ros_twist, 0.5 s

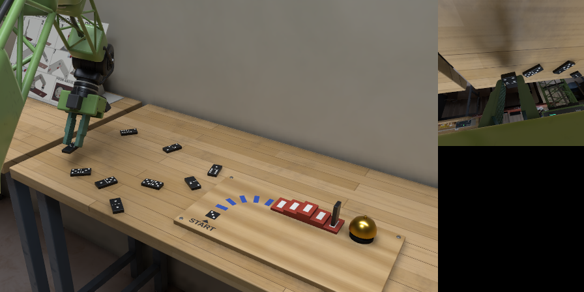R 930 186 42, -55 14 -82, -24 -97 0, 23. Base. Camera -51 -256 579, 89 6 -46, 8 -100 2

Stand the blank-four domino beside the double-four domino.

twist: {linear: {x: -0.019, y: -0.066, z: 0.005}, angular: {x: -0.24, y: 0.03, z: -0.16}}
gripper: {position: 0.014}
cmd_vel: {linear: {x: 0.000, y: 0.000}, angular: {z: 0.000}}
